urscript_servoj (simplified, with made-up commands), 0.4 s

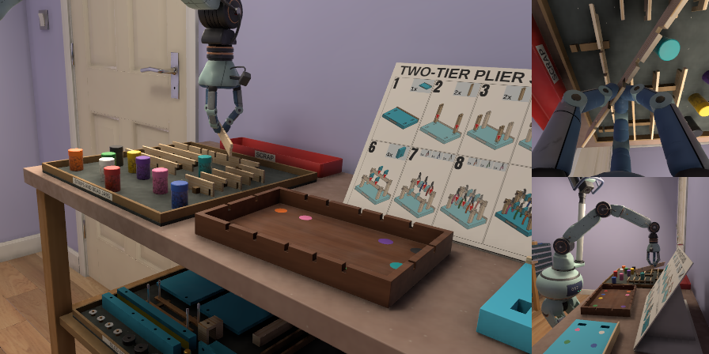R joints -28 38 71 -5 62 -132, 524 279 105, 1 0 -100, -95 31 -1, 0, tips 0 -10 147, 5 4 145, -5 4 145. Torso joints 230. Base. Camera 84 -712 280, 48 84 -26, 87 -49 4
servoj([-0.4829, 0.6641, 1.2360, -0.0901, 1.0855, -2.3089])
rq_move(255)
set_thumb([0.000, -0.010, 0.147])
set_index([0.005, 0.004, 0.145])
set_middle([-0.005, 0.004, 0.145])
set_torso([0.230])
set_base([0.000, 0.000, 0.0000])

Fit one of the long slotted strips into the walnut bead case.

servoj([-0.4290, 0.5826, 1.3817, -0.0939, 1.0215, -2.0828])
rq_move(214)
set_thumb([0.000, 0.014, 0.131])
set_index([-0.019, -0.012, 0.124])
set_middle([0.019, -0.012, 0.124])
